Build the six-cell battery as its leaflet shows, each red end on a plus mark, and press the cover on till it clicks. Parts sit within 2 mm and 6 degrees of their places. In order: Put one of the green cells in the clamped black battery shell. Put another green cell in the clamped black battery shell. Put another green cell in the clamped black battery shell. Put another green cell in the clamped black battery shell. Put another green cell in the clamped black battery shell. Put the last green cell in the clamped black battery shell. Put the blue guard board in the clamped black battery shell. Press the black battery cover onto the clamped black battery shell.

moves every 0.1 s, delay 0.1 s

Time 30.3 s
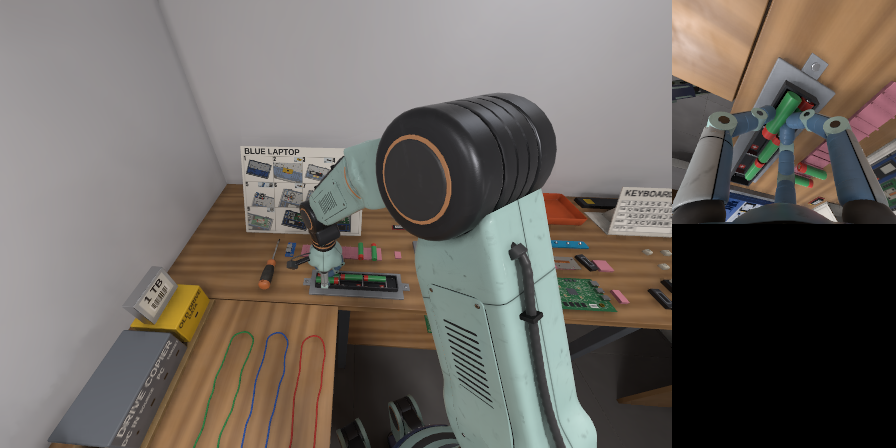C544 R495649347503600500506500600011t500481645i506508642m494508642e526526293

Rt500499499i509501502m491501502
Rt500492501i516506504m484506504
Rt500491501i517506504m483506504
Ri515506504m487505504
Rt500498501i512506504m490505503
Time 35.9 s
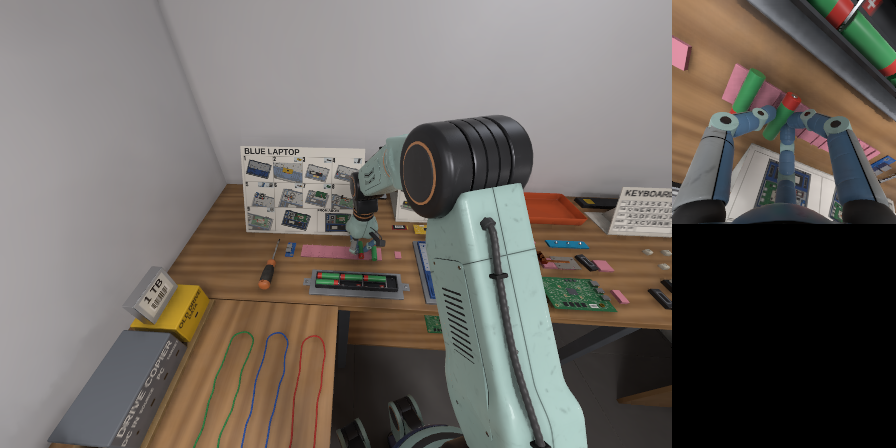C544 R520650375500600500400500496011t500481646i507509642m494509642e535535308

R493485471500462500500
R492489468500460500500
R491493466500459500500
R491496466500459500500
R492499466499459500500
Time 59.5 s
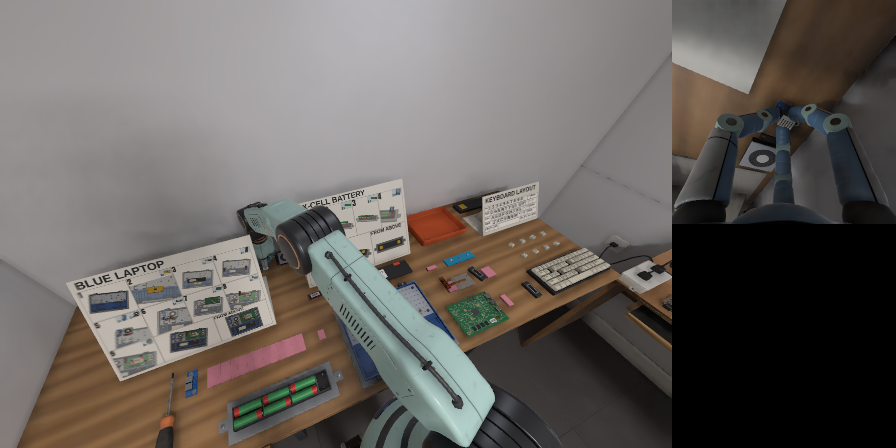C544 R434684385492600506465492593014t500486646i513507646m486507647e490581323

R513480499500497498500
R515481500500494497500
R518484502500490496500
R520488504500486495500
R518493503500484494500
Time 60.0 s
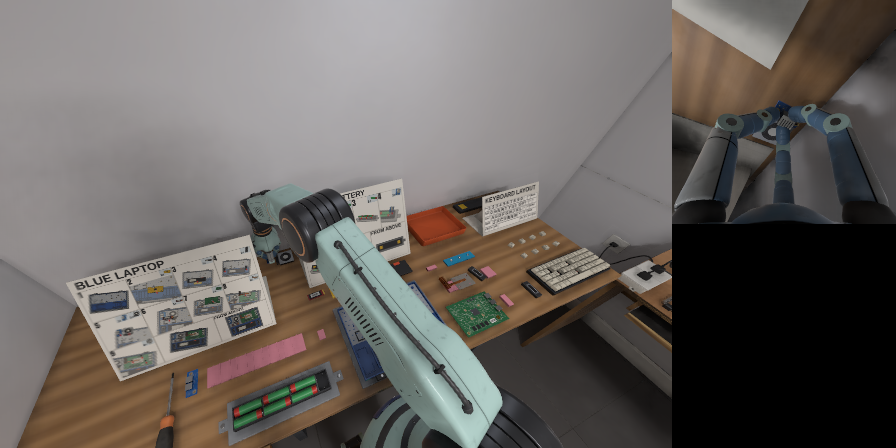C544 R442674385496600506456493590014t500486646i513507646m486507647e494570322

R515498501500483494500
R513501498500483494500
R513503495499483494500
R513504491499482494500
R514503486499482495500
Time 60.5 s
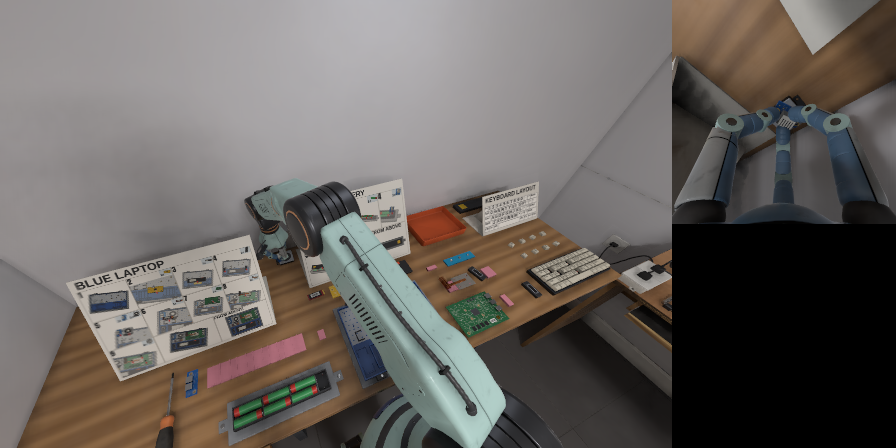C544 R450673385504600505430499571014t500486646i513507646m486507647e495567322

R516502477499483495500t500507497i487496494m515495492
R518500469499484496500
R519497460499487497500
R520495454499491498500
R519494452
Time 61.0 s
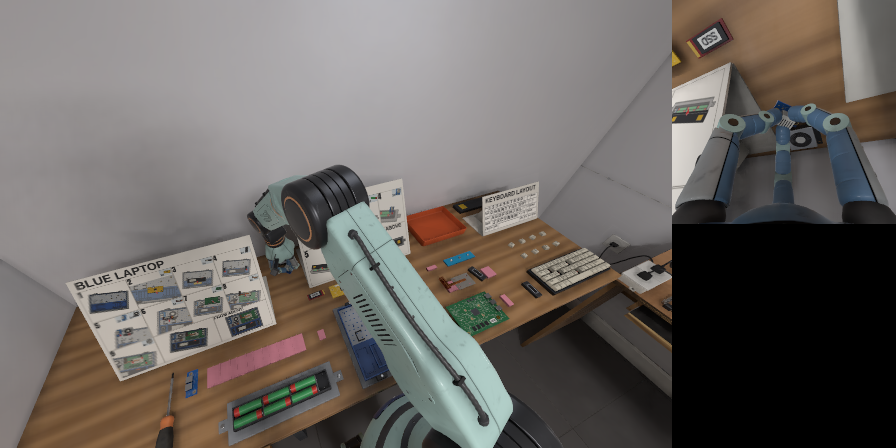C544 R460674370510599506412506546011t500489645i513506646m487506646e498555316

R517493449500500501500t500506497i486496494m516495492
R516492448500503502500
R514492447500506502500
R512493448500509503500
R510493447500511504500i486497493m516495491
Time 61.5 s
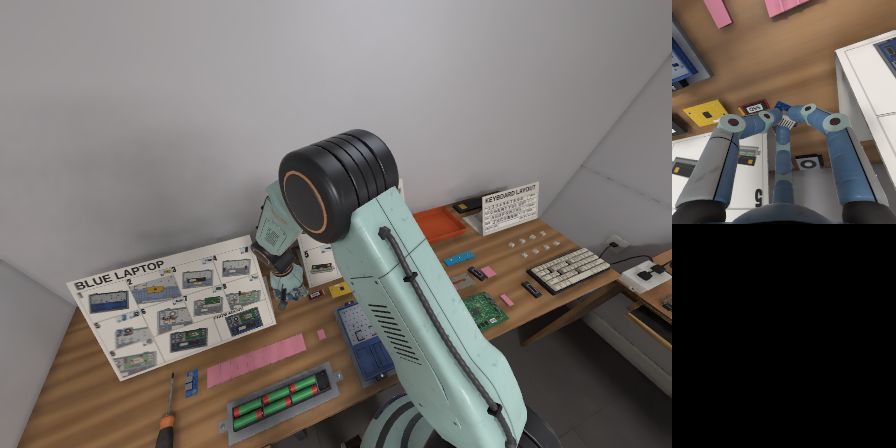C544 R469670343508599508412503547011t500489645i514506646m487506646e502537303

R507494447499513504500
R505495447499515504500
R502496446499516505500
R499497448499517505500
R496499450499518505500
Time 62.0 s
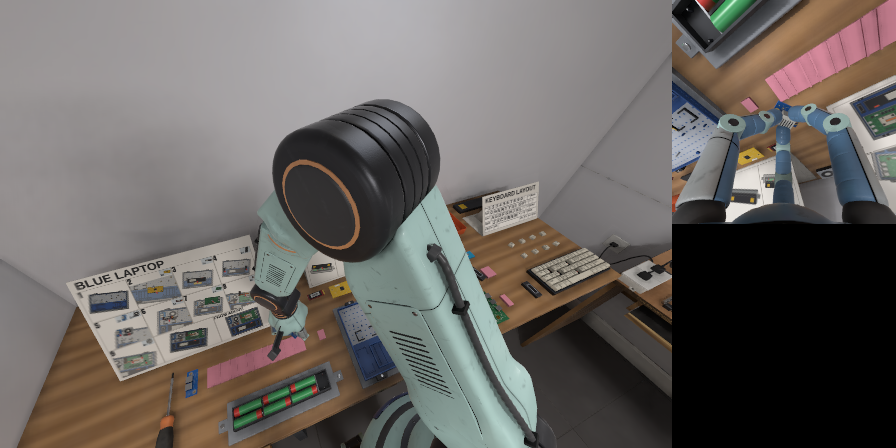C544 R473666313501600507426496567011t500489645i514506646m487506646e506526288

R494500452498518505500t500505497i485498493m517496491
R492501455498518505500
R490502459498517504500t500504498
R490502466498514504500
R491502473498512503500
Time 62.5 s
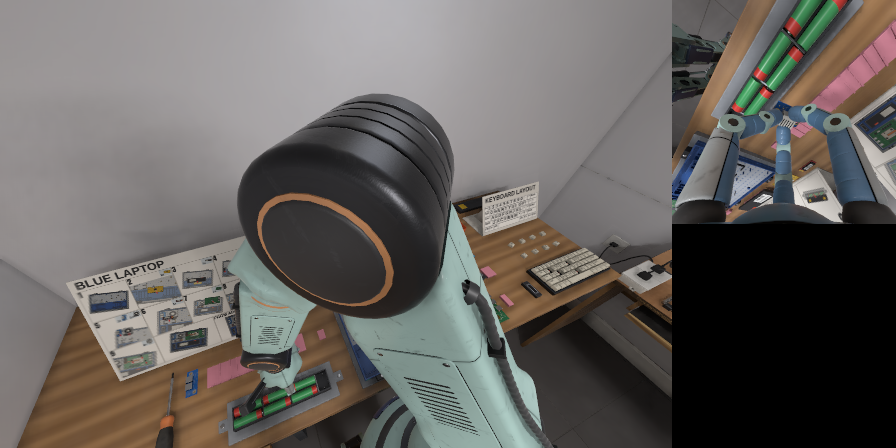C544 R470666288495600507452492588011t500490645i514507646m487507646e504522276

R494502482498508502500
R496502489499505502500t500503498m517496491
hold
Ri485498493
Rt500503499
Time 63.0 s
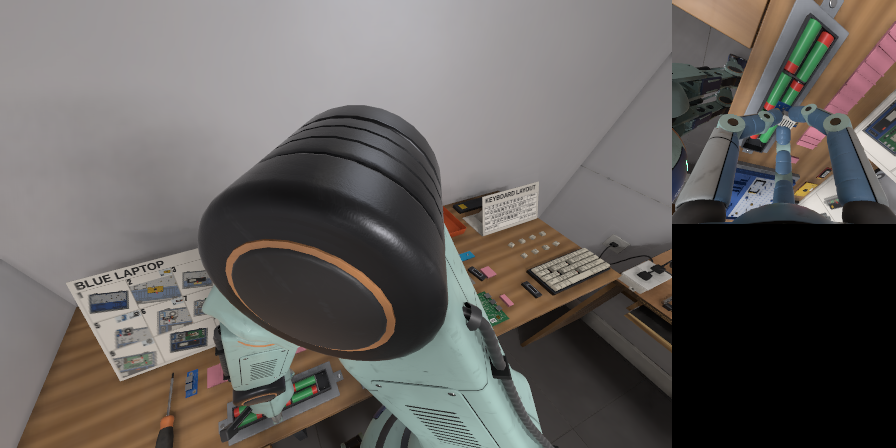C544 R467667279492600506465492593011t500489644i514507646m487507646e502522272

hold
Rm517497491
Ri484498493 B500499501
B500496501
Rt500502499 B499492502
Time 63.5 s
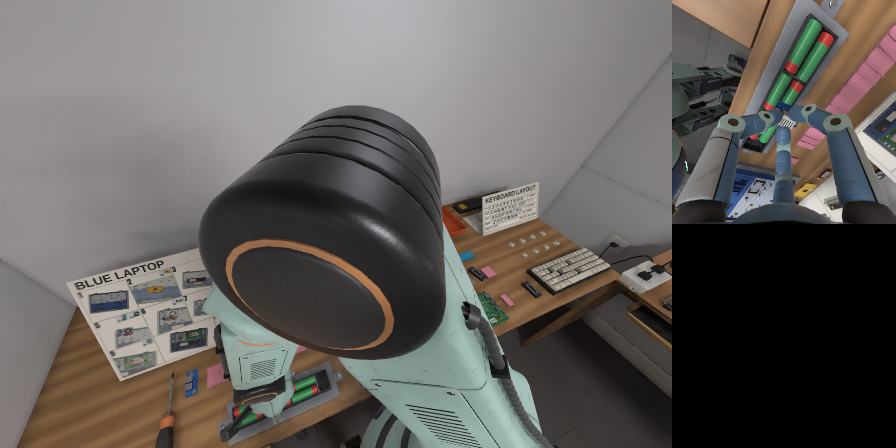C544 R467667279492600506465492593011t500489645i514507646m487507646e502522272

R501500500i484498493 B499489503
B499486503
B500483504
B500480505
B499478506
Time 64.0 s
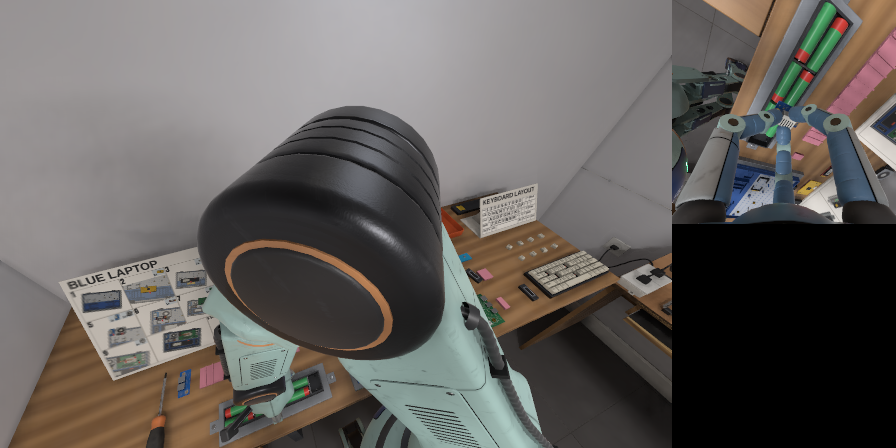C544 R467667279492600506465492593011t500489645i513507646m487507646e502522272

B499475506
B499473507
B499471508
B499469508
B499467508
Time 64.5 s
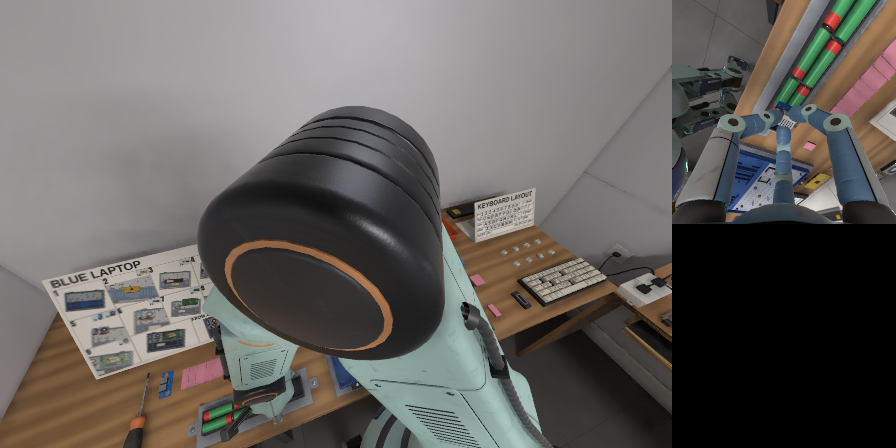C544 R467667279492600506465492593011t500489645i513507646m487507646e502522272

B498465509
B498464509
B499463509
B499462510
B499461510
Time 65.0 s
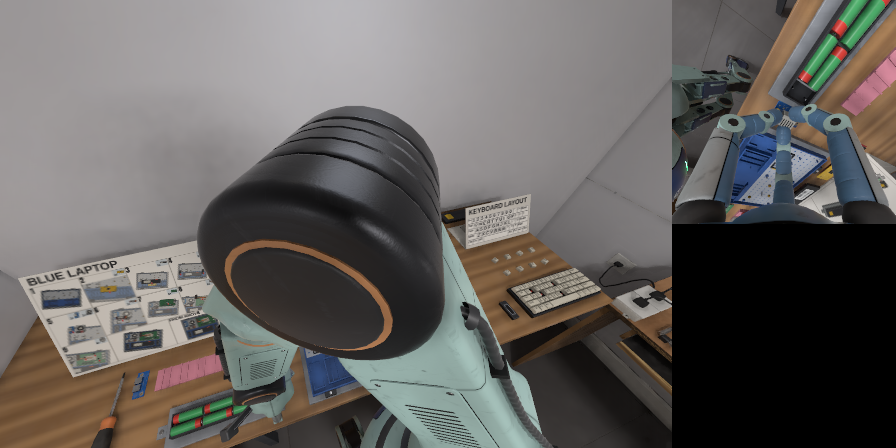C544 R467667279492600506465492593011t500489645i513507646m487507646e502522272

Rt500501499 B499461510
B499461510
B498462510
B498462510
B499463509
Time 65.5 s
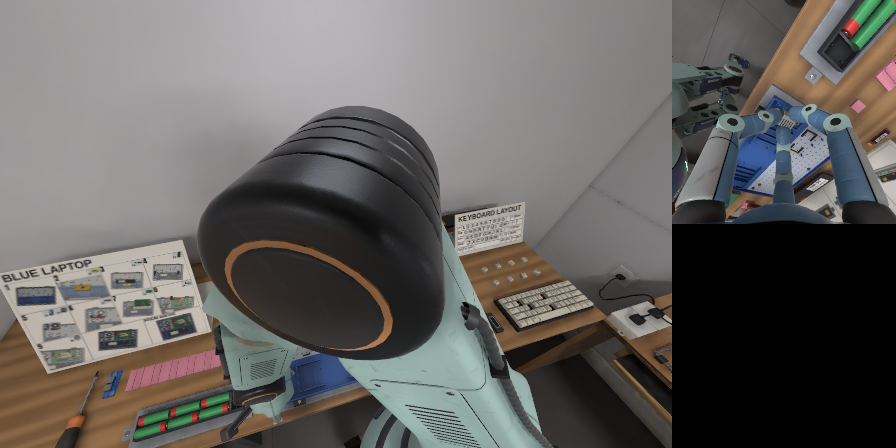C544 R467667279492600506465492593012t500489645i514507646m487507646e502522272

B499463509
Ri483498492 B499464509
B499465509
B499468509
B498470508
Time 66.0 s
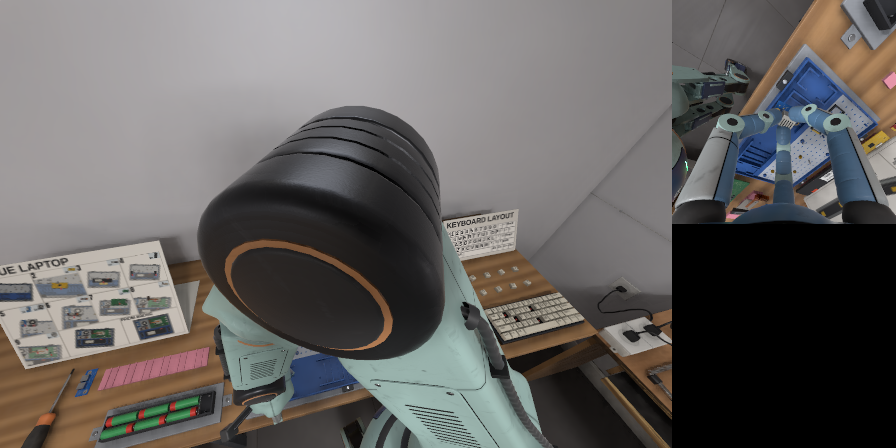C544 R467667279492600506465492593012t500489645i513507646m487507646e502522272

Rt500501500 B498471507
B499474506
B500476506
B500479506
B499481505
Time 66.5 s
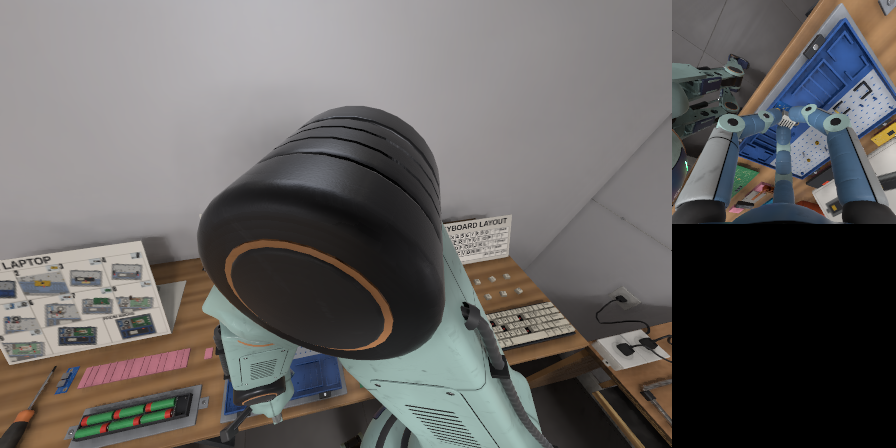C544 R467667279492600506465492593012t500489645i513507646m487507646e502522272

B499484504
B499487503
B499490503
B500493502
B500496501
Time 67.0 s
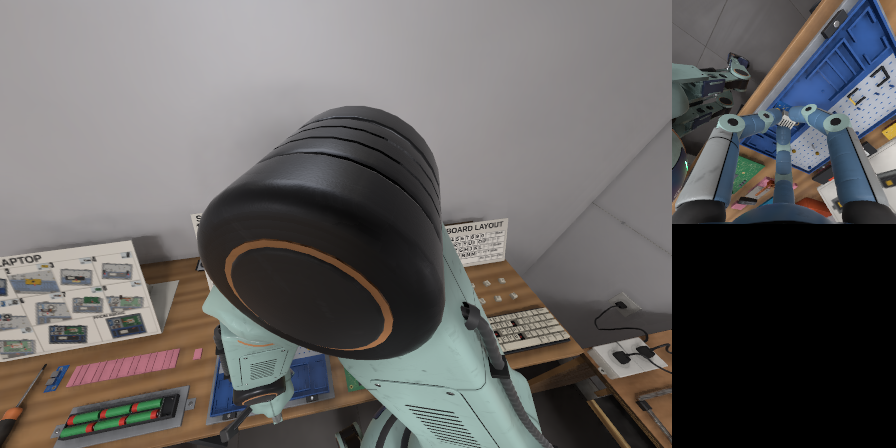C544 R467667279492600506465492593012t500489645i513507646m487507646e502522272

hold
hold
R493500499
R485500499
R472500498
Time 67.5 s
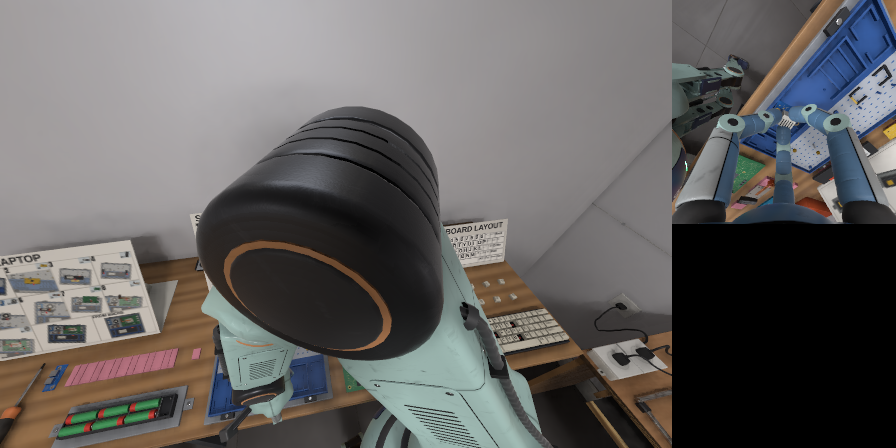C544 R466667279492600506465492593012t500489645i513507646m487507646e502523272

R461500498500501500500
R455500497500502500500
R453501496499502499500
R452501496499502499500
R452502497500503500500i483497492
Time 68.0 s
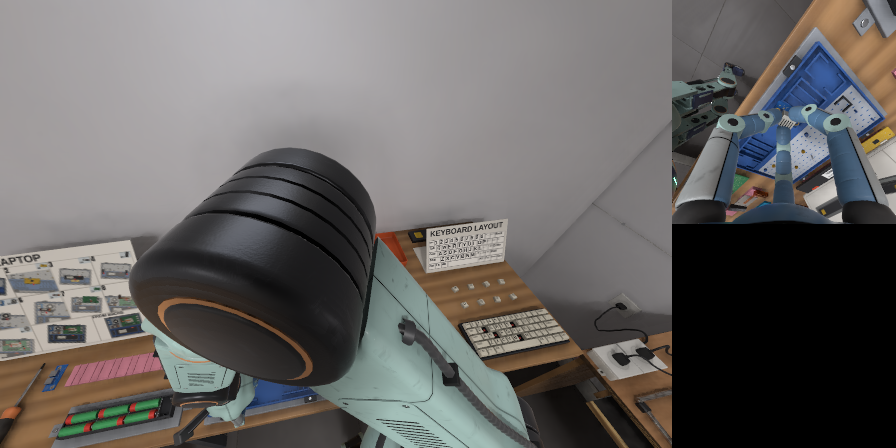C544 R446667277493600505467493594012t500489645i513507646m487507646e492528270

R453502497500504500500
R452503497499504500500
R452504497499504500500
R454505497499504500500
R456507497499505499500
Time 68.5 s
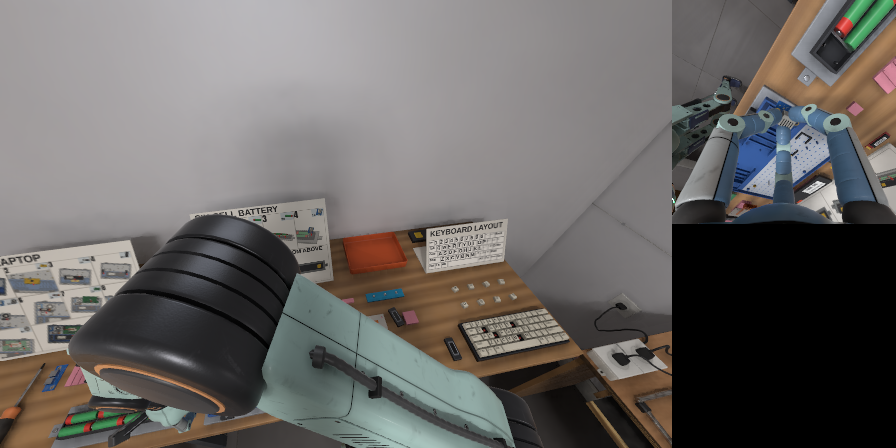C544 R419669275496600505473494596012t500489645i513507646m487507646e479540268

R459509497499505499500
R467512498499505500500
R476513499499504500500
R486511499500503500500
R494508499
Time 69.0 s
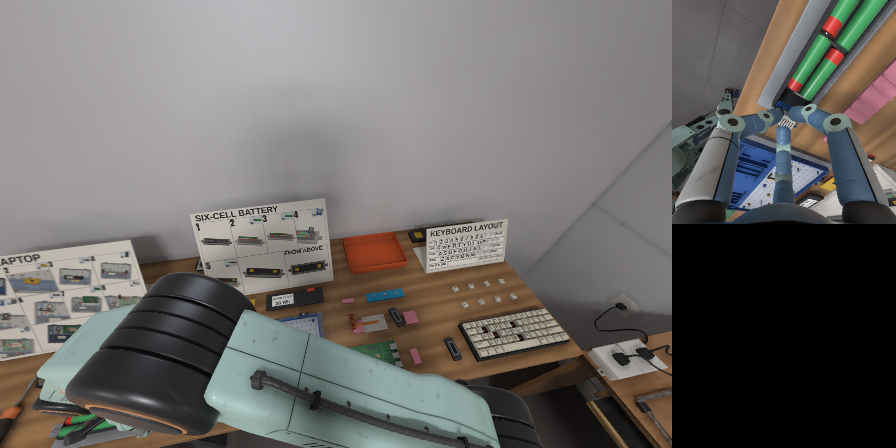C544 R400674274499600503482497598012t500489645i513507646m487507646e468556267

R498504500
hold
hold
hold
hold
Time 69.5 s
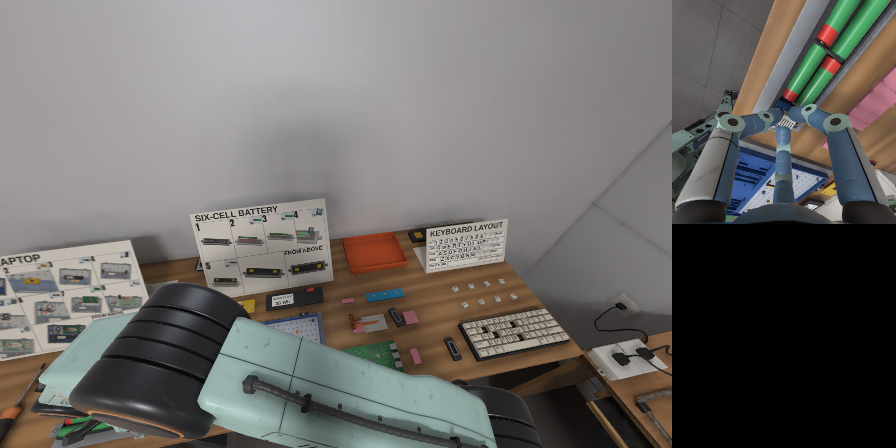C544 R398676274498600503483496599012t500489645i513507646m487507646e466558267

R501503502504499501500
R502506503508499502500
R502506502506499502500
R501504500
R501502499
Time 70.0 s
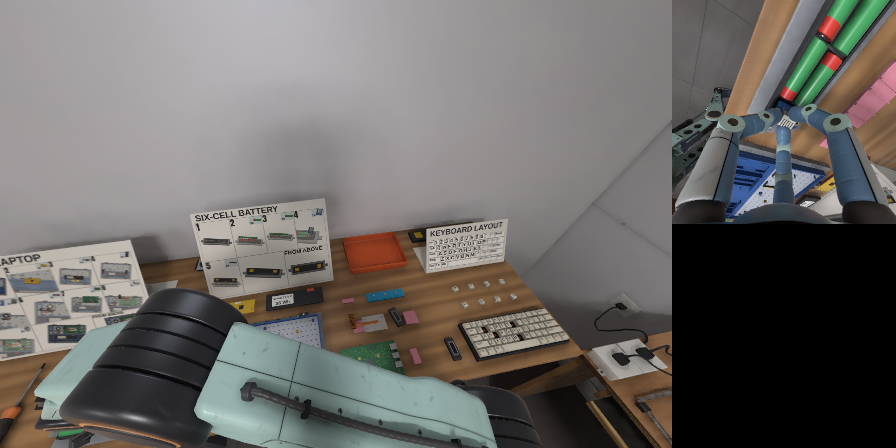C544 R399678275496599511482489598012t500489645i513507646m487507646e466558265

R501501498499500499500
R501501499496500499500
R500501501494500499500
R500501502495500499500m517497492
R499501502496500499500i488496494m512497494
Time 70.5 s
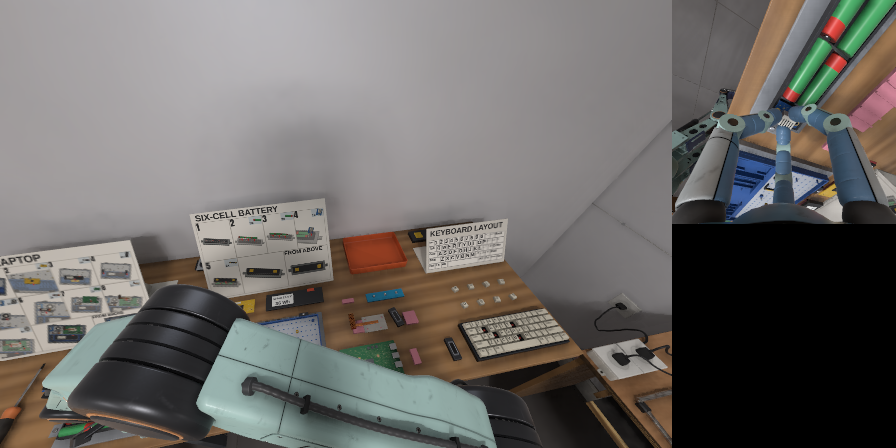C544 R399679274497600505482495598012t500489645i513507646m487506646e466559266

Rt500501500i495499498m505500498
Rt500499500i501501500m499501500
Rt500497500i502502500m497502500
R500501500t500495500i504503500m496503501
Rt500490501i505505500m493505501
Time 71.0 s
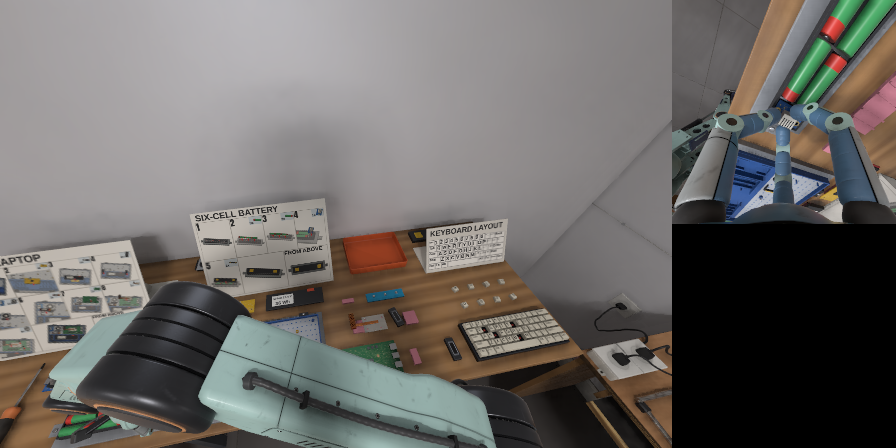C544 R399679275498600503482497598016t500487645i516508646m486507645e466560268

Ri505504500m492506502
Rt500491502m492507502
Rt500493502i504503501m497503501
Rt500498501m501500500
Ri504503502m502498500
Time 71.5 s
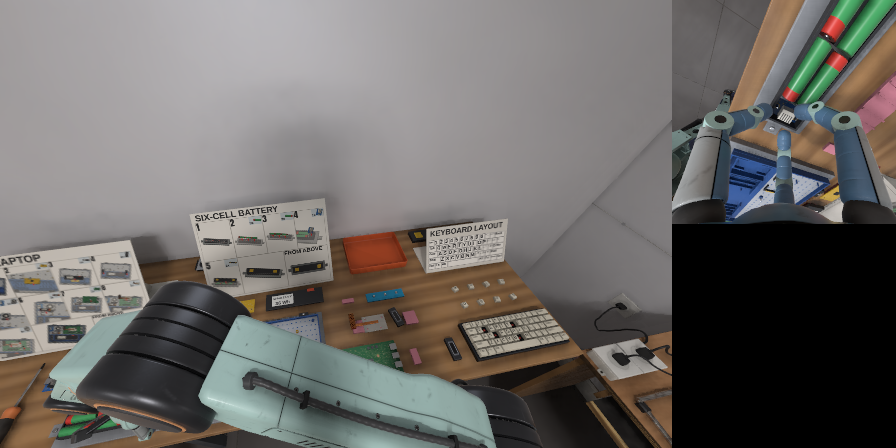C544 R399679275498600503482497598032t500475647i519511645m478513647e466559268

Rt500501500
Rt500501500i504503502
R500500500
R500495500i505504503
R500487500i505504502
R503473501i501501501
R509463505t500499500i498498499
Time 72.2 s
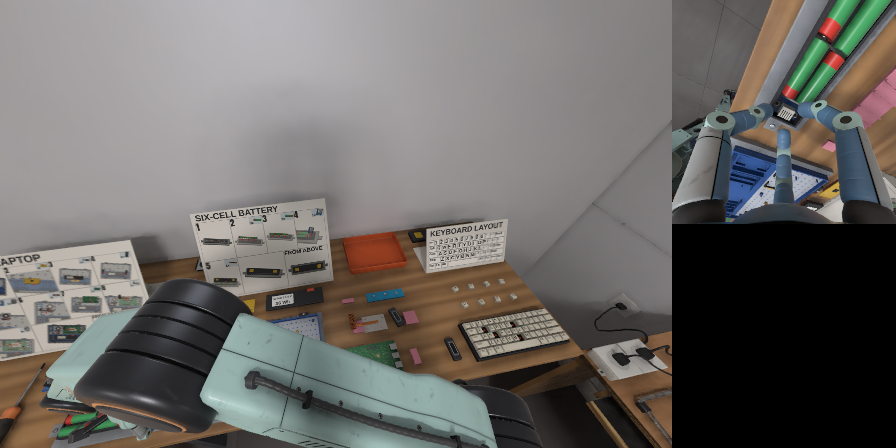C544 R399676275498600503482497598034t500477647i524514648m480512647e467558267

R527463514i497497499
R547469524i498498499m499501500
R559480530
R564488533t500499500
R566491533
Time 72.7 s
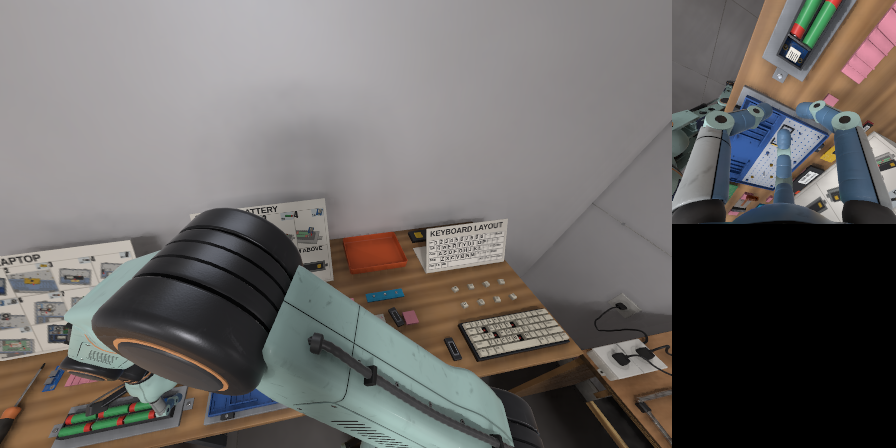C544 R417659284497600502482497598033t500476647i521512647m479512647e482538272

R566492533i501500500m499500500
R567492534
R567492535t500499500i501501500m499501500
R567492534
R567492534
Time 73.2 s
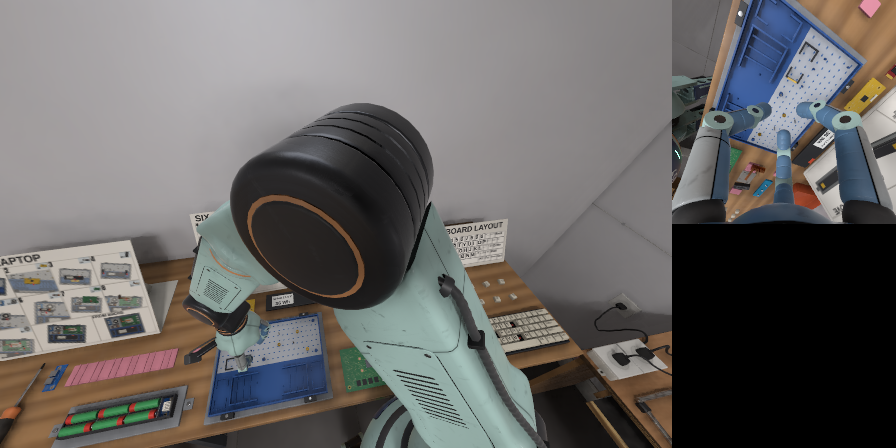C544 R453654303497600502482497598035t500475647i522512647m478512647e505523280

R566492534501500498500
R567492534t500499500i501500500m499500500
R567492534500500498500
R568492535i501501500
R568492534
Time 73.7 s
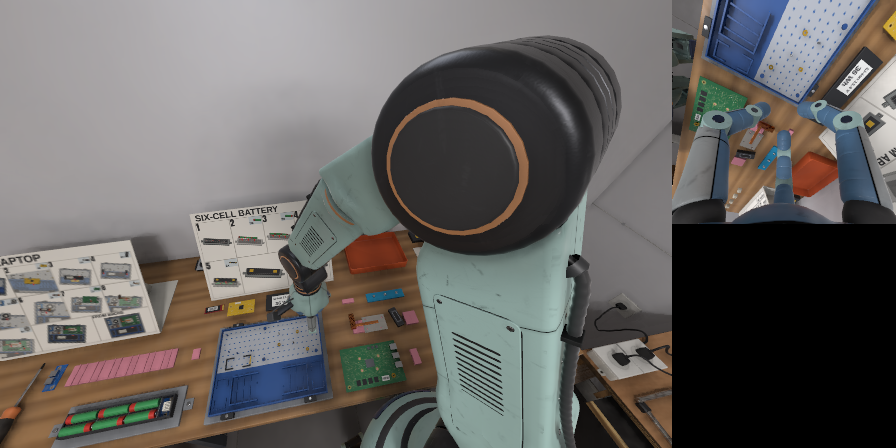C544 R489650321497600502482498598037t500473647i523513647m477513647e525516283

R567491534t500499500m499501500
R567491535501501498500
R567492536
R566493538500500497500
R564493540
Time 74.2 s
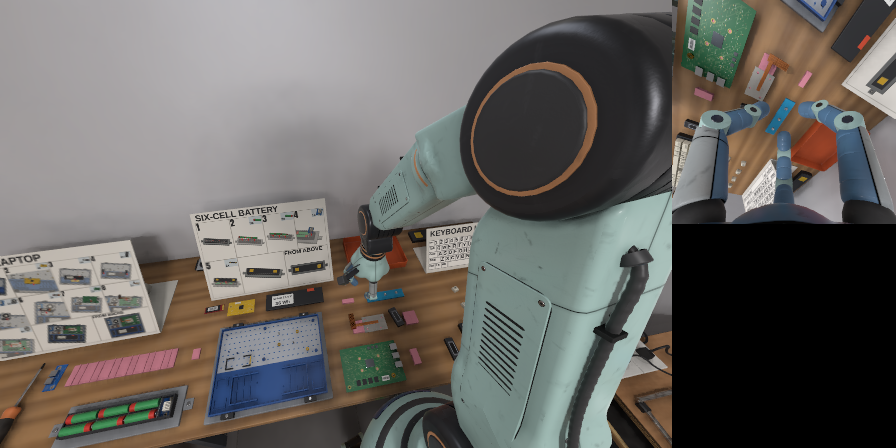C544 R525645340497600502483498598039t500472647i523514647m476514647e540514286

R563494544
R561495546
R560495548
R557496550
R556497553501500498500
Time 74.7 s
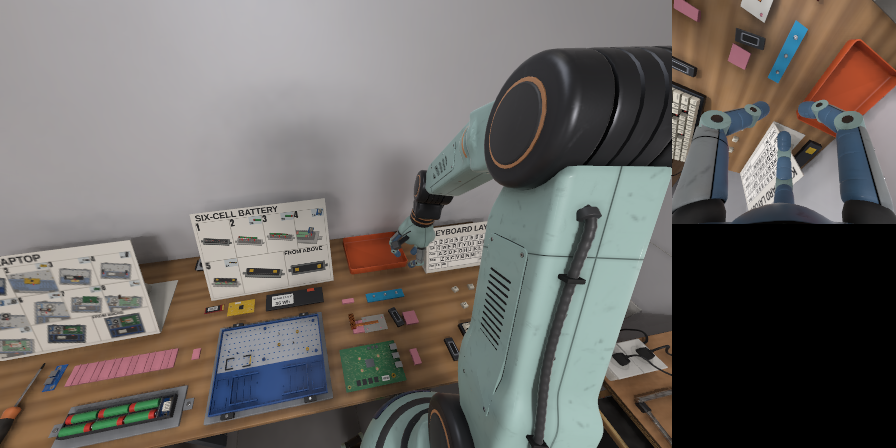C544 R558642364498600501482499598039t500472647i524514647m476514647e551520299

R554498555
R551498558
R547499558
R543500556
R538501551
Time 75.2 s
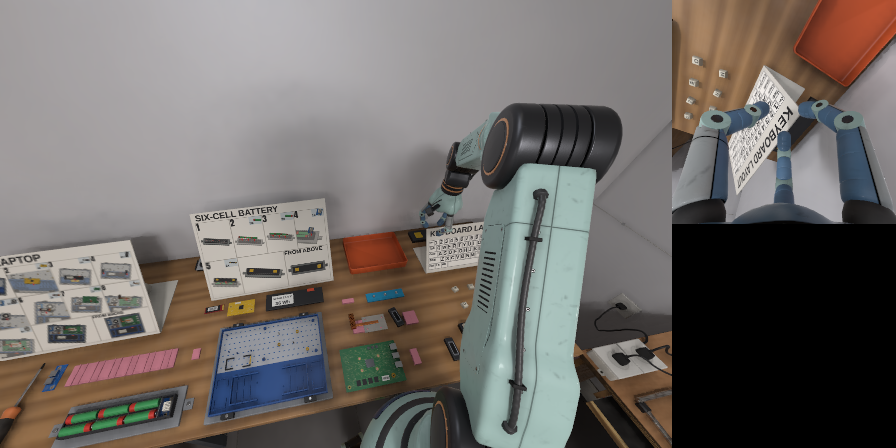C544 R585640394499600501482499598039t500472647i524514647m476514647e564537319

R531501543
R523502534
R517501523
R510501514
R504500507
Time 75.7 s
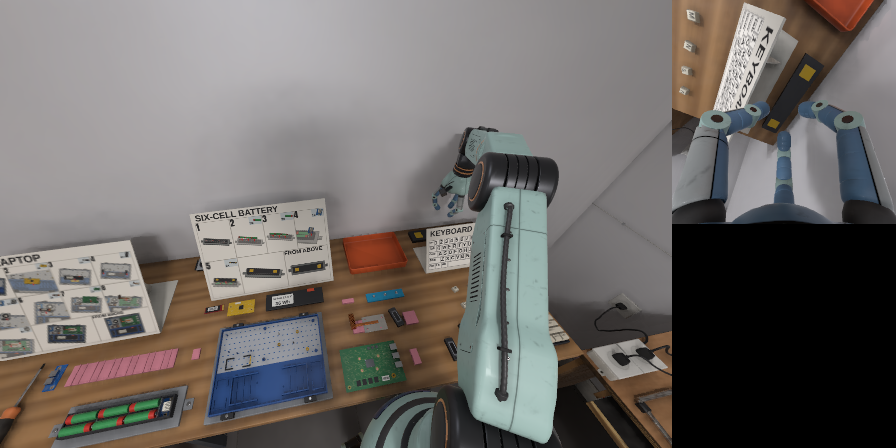C544 R600640415499600501482499598039t500472647i524514647m476514647e573559333

R501501502
hold
hold
hold
R500504505
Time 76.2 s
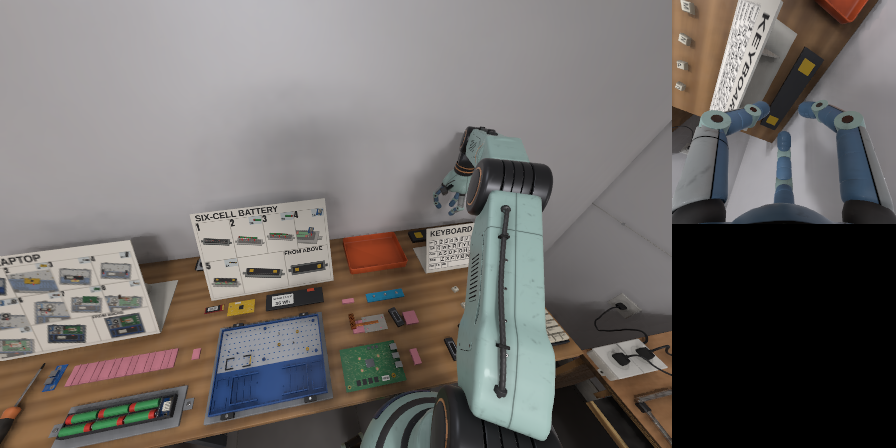C544 R602640416500600502482498598039t500472647i524514647m476514647e574561334

R499510510
R499523513
R499534514t500495500i505502500m496502500
R500541511t500483500i515508500m485508500
R500543506t500496500i504502500m496502500
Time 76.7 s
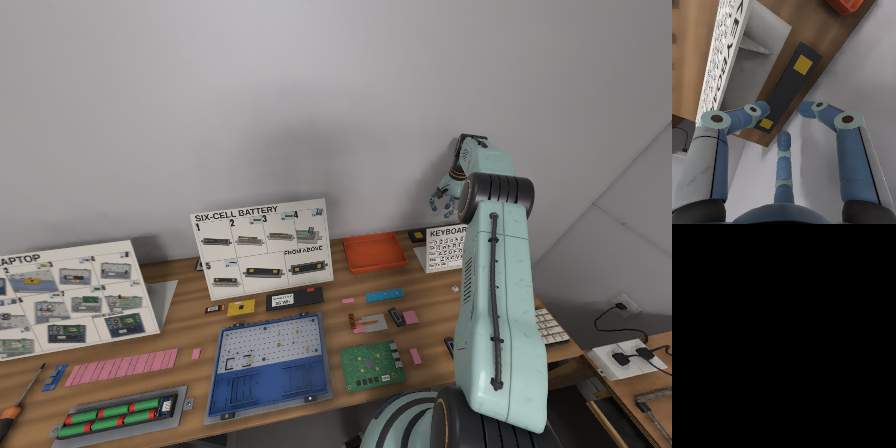C544 R601650421500600502482498598041t500471647i524514647m475514647e575573339

R500544503t500489499i510506499m490506499
R500543502t500497499i504502499m496502499
R500537501t500484500i514508500m486508500
R500528501t500476500i522513500m478513500
R500519500t500467500i529517500m471517500
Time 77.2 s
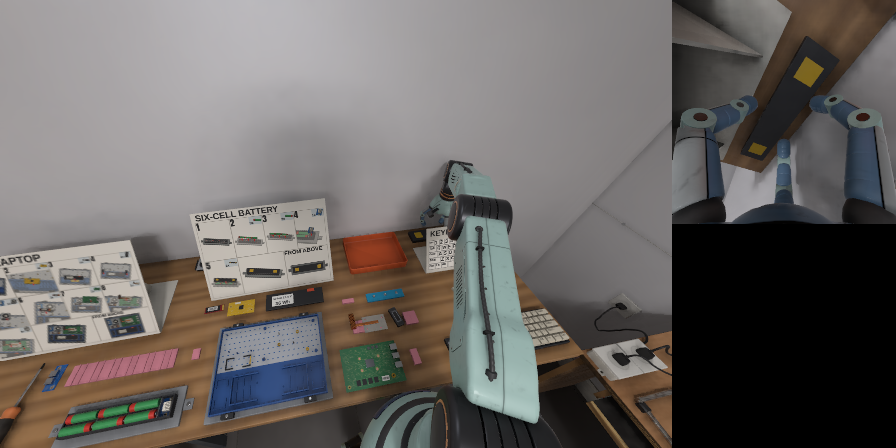C544 R601673423500600502482498598072t500456647i538522647m462522647e576587342

R500512500t500471499i526515499m475515499
R500505500t500484499
Rt500494499
Ri501501500m498501500
Rt500499500
